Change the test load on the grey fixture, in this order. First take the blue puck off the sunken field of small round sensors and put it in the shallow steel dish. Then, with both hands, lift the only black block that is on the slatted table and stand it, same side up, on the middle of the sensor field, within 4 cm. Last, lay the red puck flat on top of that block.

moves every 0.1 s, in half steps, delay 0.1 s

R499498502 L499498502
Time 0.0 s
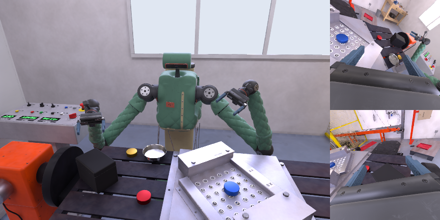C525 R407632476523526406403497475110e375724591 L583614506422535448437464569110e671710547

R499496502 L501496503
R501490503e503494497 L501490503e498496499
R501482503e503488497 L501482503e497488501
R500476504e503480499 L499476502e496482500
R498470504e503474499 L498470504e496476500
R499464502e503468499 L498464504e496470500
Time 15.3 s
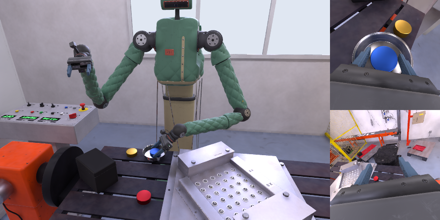C525 R400565487518533407402504482066e384645620 L481693516423562484479500598082e637656579

R482600536510508498489 L505464502
R481602538508508497500e543538580 L506436496
R481602538509506495489e547536578 L503418488502498501500
R481604538509506495500 L488410468505496502500
R481604538511508496490 L472414450509492504500
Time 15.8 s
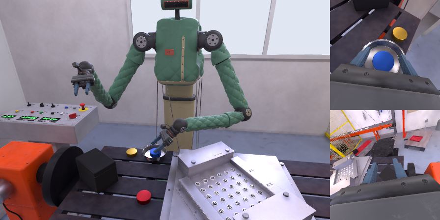C525 R395589495514539409401508488042e392653638 L481681515423562483479500598082e638655577

R481604538511508496500 L462420437511490505500
R481602538509508495489 L459424434511492505500
R481600538509508495500 L459432429511492505500
R483602538509508495490 L457442424511490505480
R483602534508506497500e543514550 L455458419511490505500
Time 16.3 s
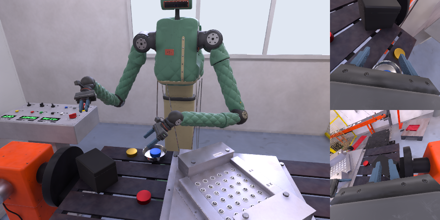C525 R390617505510546412401513495021e403658659 L472661499422560484472490595082e625654564

R485606528508506497489e542512543 L450468410511490505460
R486606516509508495500e539512526 L451486408511490505500
R489604506511508496500e535512511 L451498408511490505470
R491598490511508496500 L453508409511492505500
R496588479509508495500 L453510409509492504485
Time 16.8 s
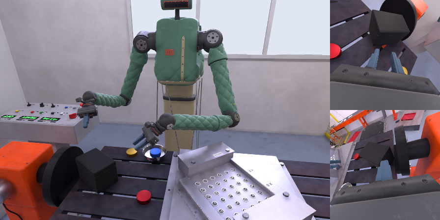C525 R385648510507553416402518503000e416662670 L457656473421559483464477590023e603651548

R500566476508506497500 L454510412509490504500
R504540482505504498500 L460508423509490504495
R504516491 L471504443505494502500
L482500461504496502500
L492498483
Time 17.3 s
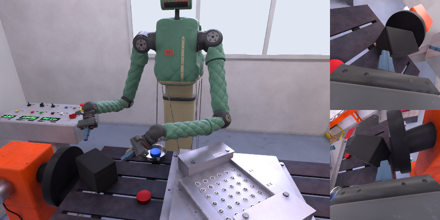C525 R385661505505557418402520508000e419664666 L447659454420558483460469586000e590647540

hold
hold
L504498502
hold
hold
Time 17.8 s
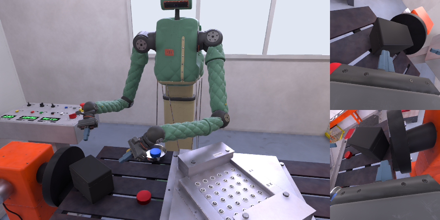C525 R385661505505557418402520508000e419664666 L446659452420558483459468586000e588646539

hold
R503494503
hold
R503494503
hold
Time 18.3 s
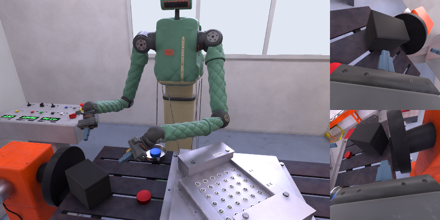C525 R385661505505557418402520508000e419664666 L446659452420558483459468586000e588646539

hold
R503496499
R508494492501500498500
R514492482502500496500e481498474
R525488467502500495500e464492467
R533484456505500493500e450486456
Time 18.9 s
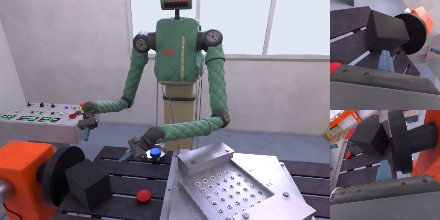C525 R386660503506558418403521508000e418664665 L446659452420558483459468586000e588646539

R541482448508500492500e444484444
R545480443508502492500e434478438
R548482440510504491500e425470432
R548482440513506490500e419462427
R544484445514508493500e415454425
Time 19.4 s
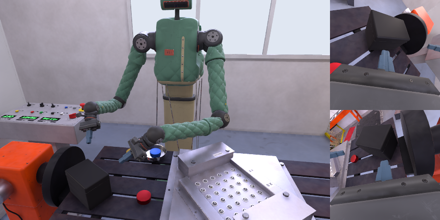C525 R397657488508563423405528512000e399656649 L446659452420558483459468586000e588646539

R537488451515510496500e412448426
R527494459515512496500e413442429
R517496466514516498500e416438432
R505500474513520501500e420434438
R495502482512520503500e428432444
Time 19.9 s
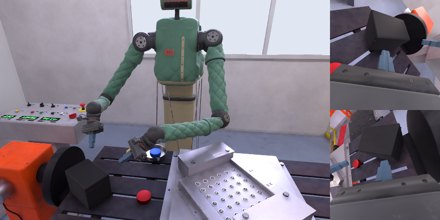C525 R404656476503572430408529525000e381645636 L446659452420558483459468586000e588646539

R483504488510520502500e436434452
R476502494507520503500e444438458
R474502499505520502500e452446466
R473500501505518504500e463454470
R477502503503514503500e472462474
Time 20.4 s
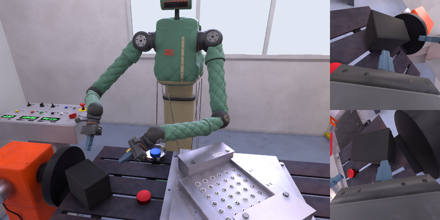C525 R399657473489577437413524544000e365628627 L446659452420558483459468586000e588646539

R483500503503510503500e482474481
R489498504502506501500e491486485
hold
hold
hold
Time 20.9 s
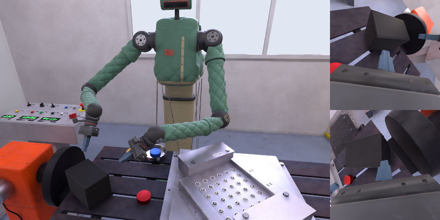C525 R394658473482578440417521552000e359621625 L446659452420558483459468586000e588646539

hold
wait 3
L498498484
L494500460
L489504432500498500500
R503500499 L483508409
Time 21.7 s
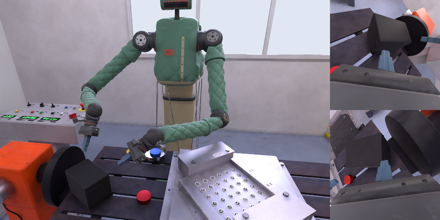C525 R394658473482578440417521552000e359621625 L445660446420558483459468586000e586645537

R495510491 L474516401
R489526480 L463528407
R479546464 L448546435500498500500
R473560453 L438556466
R471556452 L442548492
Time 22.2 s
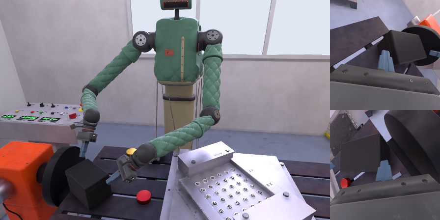C525 R390668466483578440417521552000e363625621 L433670424420558483458468585000e564633526

R480544461 L456528507
R494522473 L473510516
R509504484 L483500519
R516496489 L488494517e467496505
R520496489 L483494519e464494506
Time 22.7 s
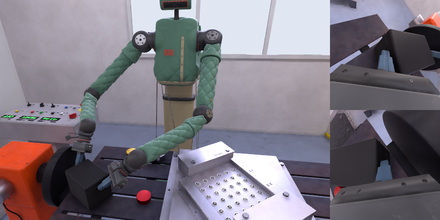C525 R388674459482578440417521552000e366628616 L426675425421558482457469585000e558632527

R518496488
L481494518
hold
hold
R519478491496494498500 L487476518501502503500
